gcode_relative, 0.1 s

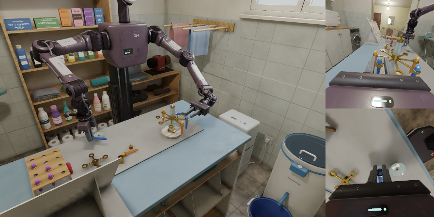R 416 -448 878, 1 5 -100, -80 60 2, 14. L 650 39 955, 11 -99 -9, -99 -11 2, 25. Base. Camera 1290 -660 1521, -68 54 -49, 62 79 1

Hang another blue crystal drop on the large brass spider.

T1 G91 G1 X11.3 Y14.6 Z8.0 A3.4 B0.8 C-6.3 S6.7
T2 G91 G1 X-4.8 Y8.8 Z8.0 A1.3 B4.7 C0.1 S24.5
